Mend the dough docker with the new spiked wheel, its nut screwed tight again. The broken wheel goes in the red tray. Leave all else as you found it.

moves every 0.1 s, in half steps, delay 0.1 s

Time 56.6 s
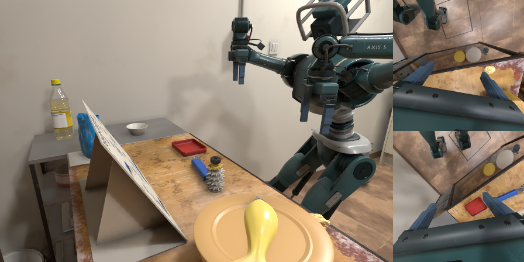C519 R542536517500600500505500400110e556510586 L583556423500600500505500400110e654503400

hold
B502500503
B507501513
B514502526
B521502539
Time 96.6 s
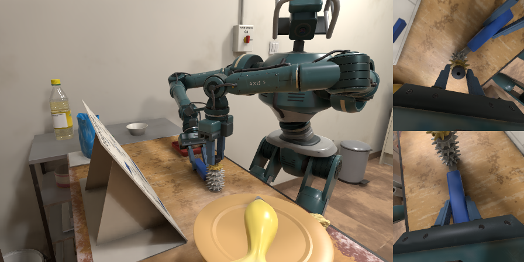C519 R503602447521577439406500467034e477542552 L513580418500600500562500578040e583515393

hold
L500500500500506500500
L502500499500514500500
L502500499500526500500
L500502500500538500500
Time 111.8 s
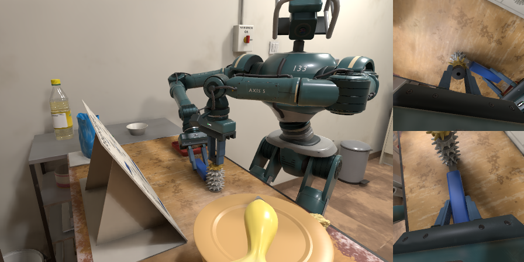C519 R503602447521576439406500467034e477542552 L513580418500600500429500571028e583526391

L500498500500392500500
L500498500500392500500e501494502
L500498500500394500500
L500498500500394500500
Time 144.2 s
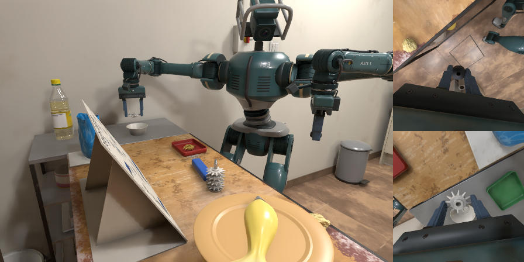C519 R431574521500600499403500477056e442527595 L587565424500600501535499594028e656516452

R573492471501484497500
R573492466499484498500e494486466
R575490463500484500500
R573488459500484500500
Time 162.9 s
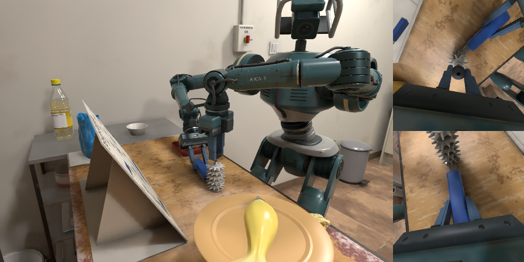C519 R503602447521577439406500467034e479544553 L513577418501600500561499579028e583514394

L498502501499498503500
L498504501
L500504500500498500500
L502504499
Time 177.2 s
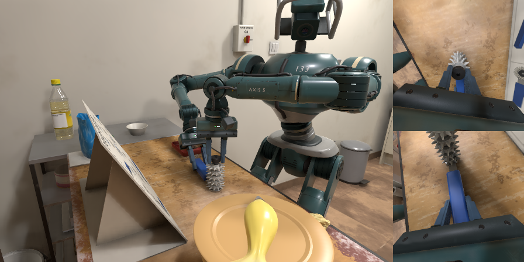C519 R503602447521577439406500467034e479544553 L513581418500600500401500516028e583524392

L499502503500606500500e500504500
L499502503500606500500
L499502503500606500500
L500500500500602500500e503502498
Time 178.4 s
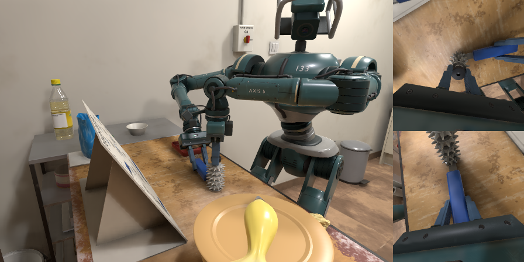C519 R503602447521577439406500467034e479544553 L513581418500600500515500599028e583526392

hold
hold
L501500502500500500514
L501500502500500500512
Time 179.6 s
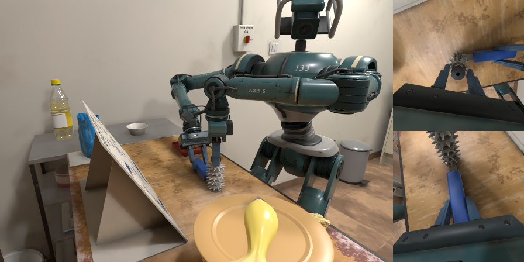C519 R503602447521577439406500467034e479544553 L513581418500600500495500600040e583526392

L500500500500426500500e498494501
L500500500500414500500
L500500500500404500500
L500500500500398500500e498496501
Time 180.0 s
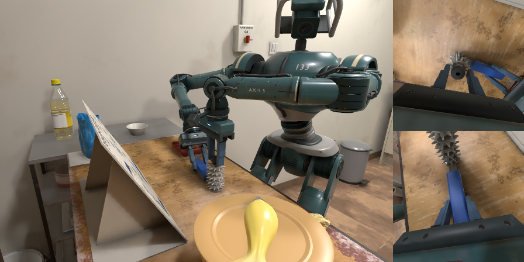C519 R503602447521577439406500467034e479544553 L513581418500600500439500579040e583525392

L500500500500396500500
L500500500500394500500
L500502500500394500500e503496501
L500500500500392500500
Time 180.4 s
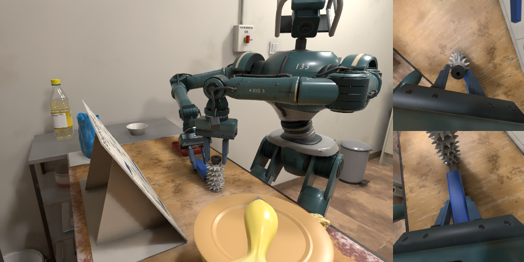C519 R503602447521577439406500467034e479544553 L513581418500600500401500516040e583525392

L500498500500394500500
L500498500500394500500e500492500
L500500500500392500500
L501500502500394500500
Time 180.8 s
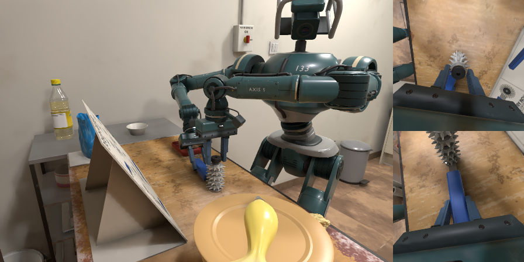C519 R503602447521577439406500467034e479544553 L513581418500600500418500443040e583523392

L501502502500396500500e500496500
L500500500500396500500
L500498500500394500500e503490501
L502500499500392500500
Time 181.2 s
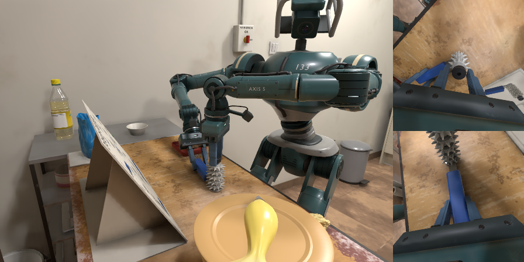C519 R503602447521577439406500467034e479544553 L513581418500600500480500402040e583522392

L500500500500394500500
L500500500501394502500e502492499
L500500500500394500500
L500500500500394500500
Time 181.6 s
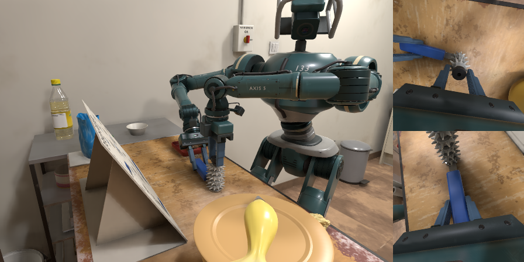C519 R503602447521577439406500467034e479544553 L513581418500600500554500416040e584521392

L500500500500394500500e499492503
L500500500500394500500
L500500500500394500500
L500500500500394500500e500490500
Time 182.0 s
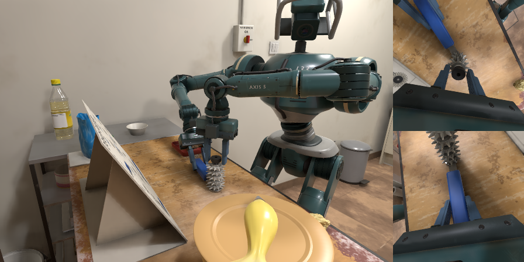C519 R503602447521577439406500467034e479545553 L513581418500600500597500476040e583520393

L499500498500396500500
L500500500500400500500
L502502499500406500500e501490502
L500500500500418500500
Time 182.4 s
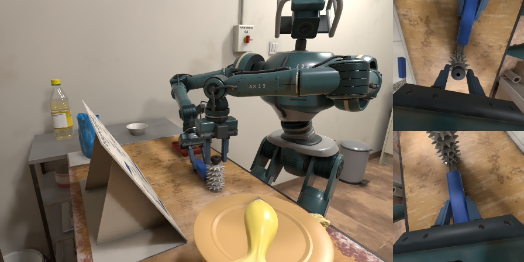C519 R503602447521577439406500467034e479544553 L513581418501600500592499539040e583518393

L500498500500434500500
L500500500500448500500
L499500498498460501500
L500500500500474500500
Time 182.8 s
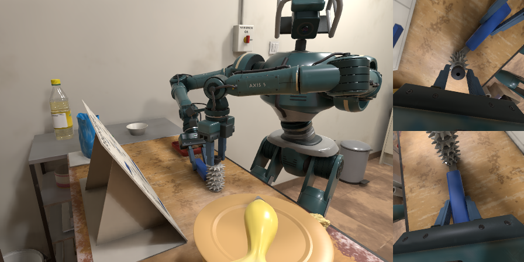C519 R503602447521577439406500467034e479544553 L513581418500600500563500577040e583517393

L500500500500486500500
L500500500
hold
hold
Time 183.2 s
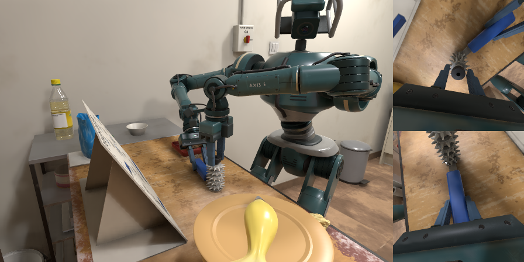C519 R503602447521577439406500467034e479544553 L513581418500600500558500581040e583517393

L500500500500500500460
hold
hold
hold
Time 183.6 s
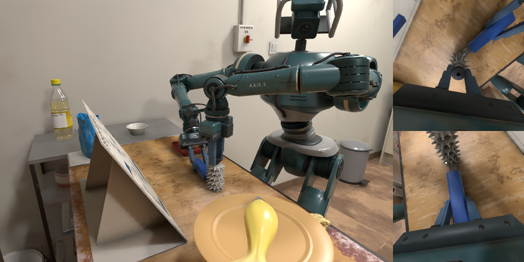C519 R503602447521577439406500467034e479544553 L513581418500600500558500581029e583517393

L500500500500504500500
L500500500500510500500
L500500500500520500500
L500500500500530500500
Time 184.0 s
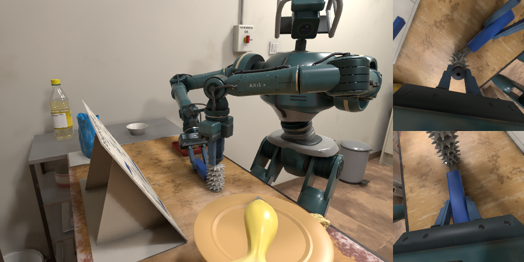C519 R503602447521577439406500467034e479544553 L513581418500600500562500578029e583517393

L500500500500544500500e503498501
L500500500500558500500
L500500500500574500500
L500500500500586500500
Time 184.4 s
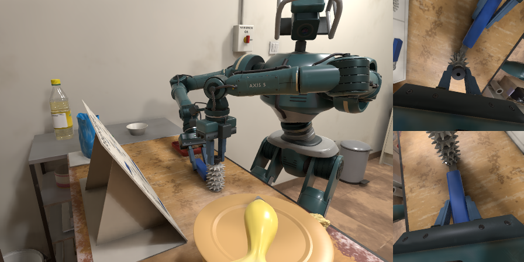C519 R503602447521577439406500467034e479544553 L513581418500600500585500552029e583517393

L500500500500596500500e501506497
L498500501500602500500
L498500501500606500500
L501500502500608500500e502506499
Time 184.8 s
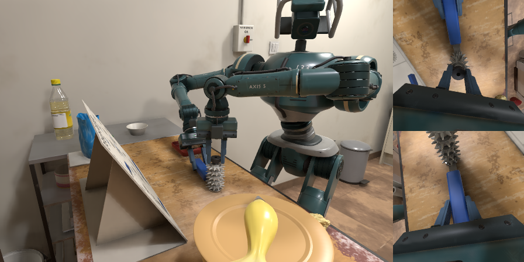C519 R503602447521577439405500467034e479544553 L513581418500600500597500476029e583520393

L501500502500606500500
L501500502500606500500
L500500500502608499500e499508498
L500500500500608500500
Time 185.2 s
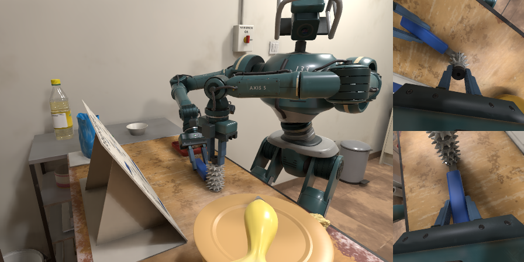C519 R503602447521577439406500467034e479544553 L513581418500600500553500415029e584521392

L500500500500608500500
L500502500500606500500e500506500
L498500501500608500500
L498500501500608500500
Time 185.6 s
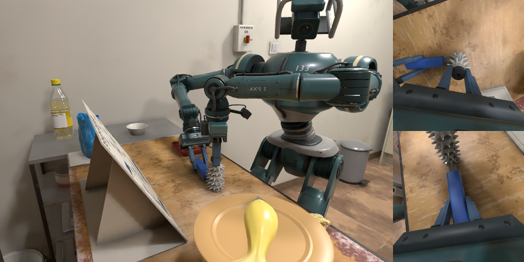C519 R503602447521577439406500467034e479544553 L513581418500600500480500402029e584522392

L498500501500608500500e498504501
L501500502500606500500
L501500502500608500500
L499500503500606500500e498502501
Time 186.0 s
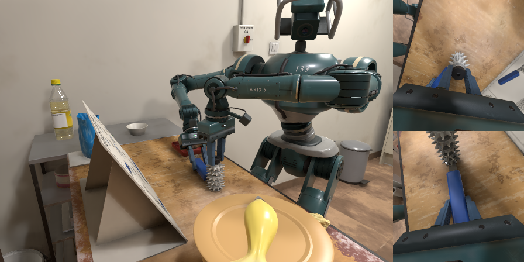C519 R503602448521577439406500467034e479544553 L513581418500600500418500443029e584524392

L498500501500606500500
L499500503500606500500
L501502502500606500500
L499500503500606500500e498500501
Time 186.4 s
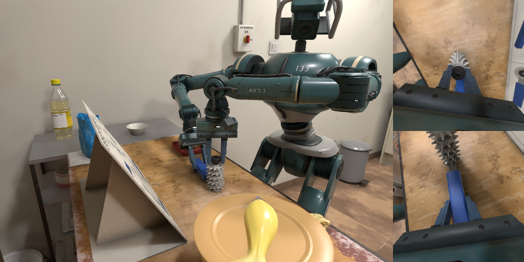C519 R503602448521577439406500467034e479544553 L513581418500600500400500506029e583525392

L499500503500608500500
L499500503500606500500
L501502502500604500500
L501502502500602500500e500500500
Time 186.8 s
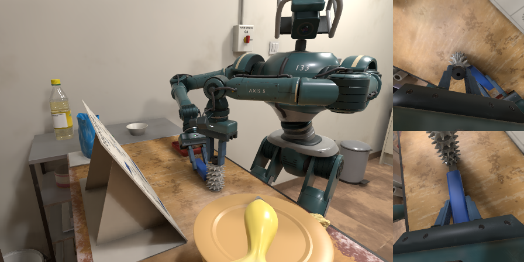C519 R503602448521577439406500467034e479544553 L513581418500600500439500579029e583526392

L501502502500594500500
L500502500500582500500
L500502500500568500500
L500502500500554500500
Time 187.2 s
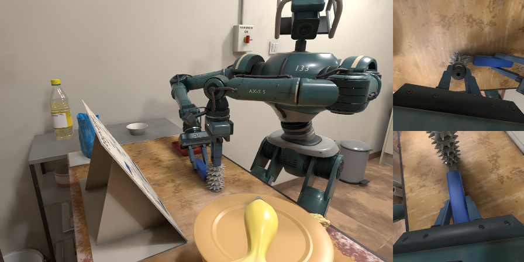C519 R503602447521577439406500467034e479544553 L513581418500600500490500599029e583526392

L500502500500538500500
L500502500500526500500
L500502500500516500500
hold
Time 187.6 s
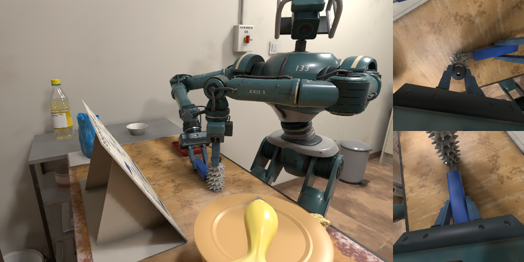C519 R503602447521577439406500467034e479544553 L513581418500600500516500599029e583527392

hold
L500500500500500500515
L500500500500500500511
hold
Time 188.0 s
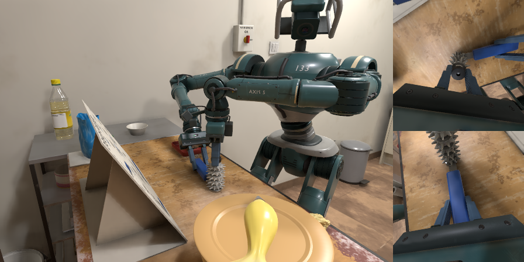C519 R503602447521577439406500467034e479544553 L513581418500600500517500598036e583527392

hold
L500500500500498500500
L500500500500492500500e498492501
L500500500500486500500
L500500500500474500500
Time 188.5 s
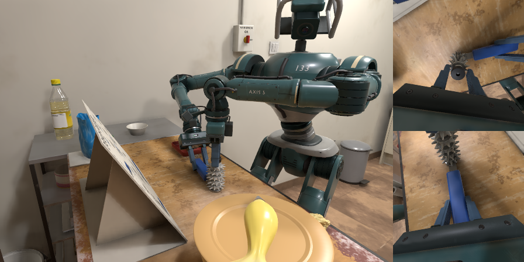C519 R503602447521577439406500467034e479544553 L513582418500600500515500599040e583526392

L500502500500462500500
L500500500500448500500
L500498500500436500500
L500498500500420500500e498494501
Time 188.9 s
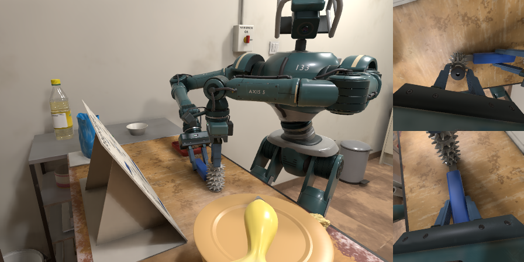C519 R503602447521577439406500467034e479544553 L513582418500600500483500599040e583526392

L500500500500408500500
L500500500500400500500
L500500500500396500500e498494501
L500500500500394500500
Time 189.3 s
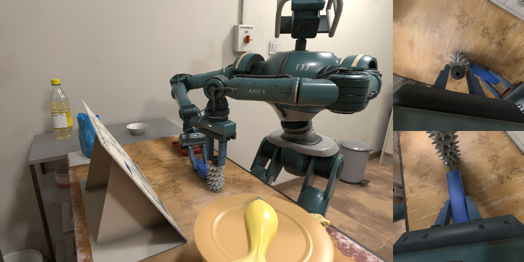C519 R503602447521577439406500467034e479544553 L513581418500600500433500574040e583526392

L500500500500392500500
L501500502500394500500e501496502
Re498504501 L500498500500392500500
L498498501500394500500
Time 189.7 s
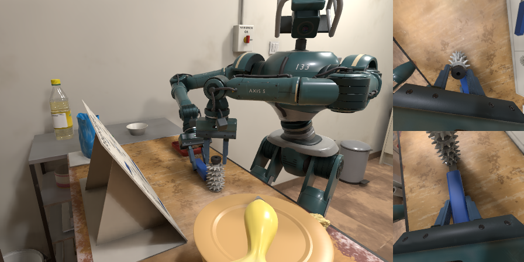C519 R503602447521577439406500467034e479545553 L513582418500600500400500497040e583524392

L498498501500394500500
L500502500500394500500
L502500499500394500500e500494500
L502500499502394499500
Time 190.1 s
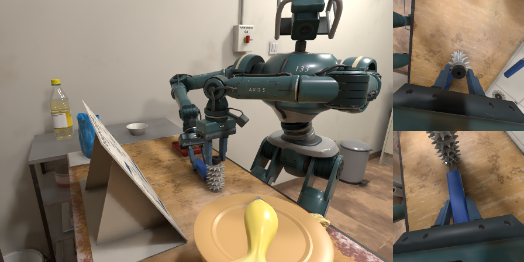C519 R503602447521577439406500467034e479544553 L512581418500600500430499429040e583523392

L500500500502392499500
L500502500500394500500e500494500
L500502500500394500500
L502500499500394500500
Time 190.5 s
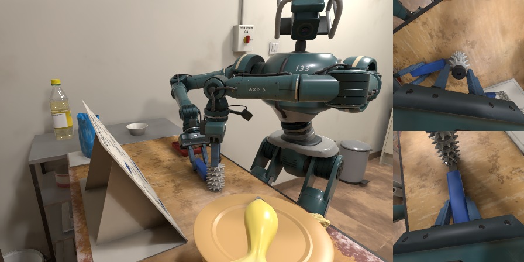C519 R503602447521577439406500467034e479543553 L513581418500600500499500400040e583522392

L501500497500392500500e501490502
L499500498500392500500
L498500501500396500500
L499500503500394500500
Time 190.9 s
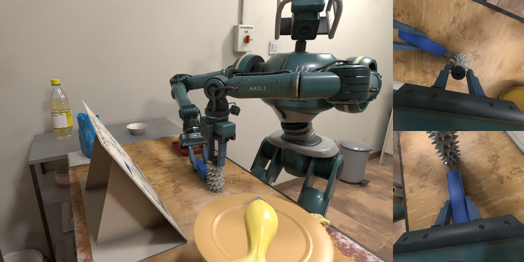C519 R503602447521577439406500467034e479544553 L513582418500600500568500427040e583521393

L500500500500394500500e498490501
L500500500500394500500
L500500500500394500500
L500502500500396500500e501490502
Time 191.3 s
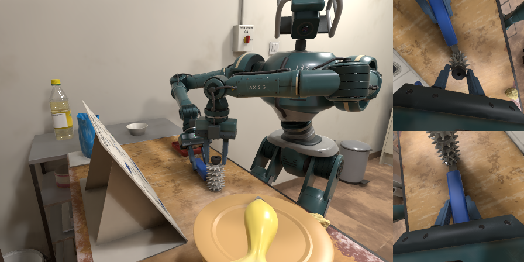C519 R503602447521577439406500467034e479543553 L513581418500600500600500495040e583520393

L500500500500402500500
L500498500500414500500
L502500499500426500500
L502500499500440500500
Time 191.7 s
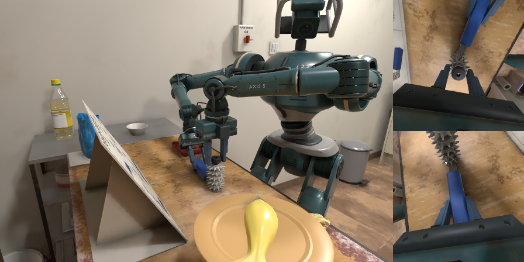C519 R503602447521577439406500467034e479543553 L513581418500600500582500557040e583518393

L500500500500452500500e501490502
L498500501500468500500
L498498501498480501500
L500500500500490500500
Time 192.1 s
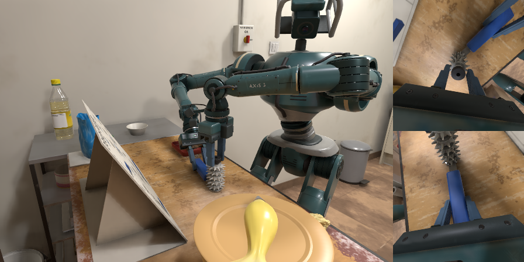C519 R503602447521577439406500467034e479543553 L513582418500600500561500580040e583517394

hold
hold
hold
L500500500500500500460
hold
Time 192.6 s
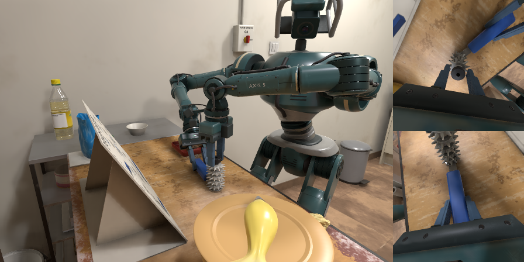C519 R503602447521577439406500467034e479543553 L513581418500600500558500581039e583517393

hold
hold
hold
hold
L500500500500504500500
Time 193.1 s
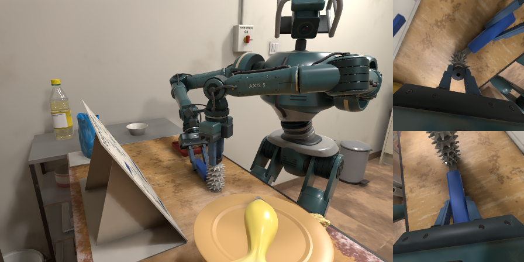C519 R503602447521577439406500467034e479543553 L513581418500600500558500582027e583517393

L500500500500510500500
L500500500500520500500
L500500500500532500500
L500500500500546500500
